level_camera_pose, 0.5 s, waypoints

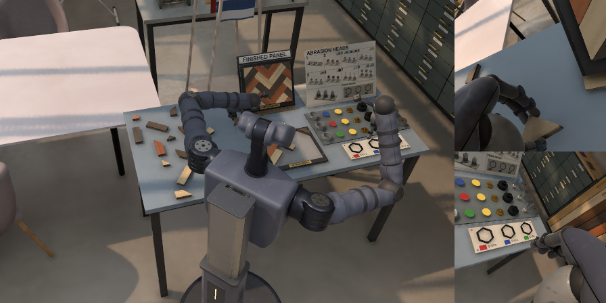R 637 1170 1288, 0 100 0, 52 0 85, 96, tips 15 -12 123, 21 106 124, 4 106 125, -13 107 122, -28 104 102. L 118 1466 1641, 0 100 0, 66 0 -75, 24, tips 16 -27 124, 24 -66 125, 6 -66 126, -10 -43 56, -22 -42 50. Base. Camera 1530, 3 72 69, 100 -5 0
R659792572500600500552500585096t500500500i500500500m500500500r500500500l500500500 L529866660500600500566500425024t500500500i500500500m500500500r500500500l500500500 B500500500

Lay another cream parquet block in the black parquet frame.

L557868644500600500585500448009t501488497i499505499m500507497r500501501l500500501
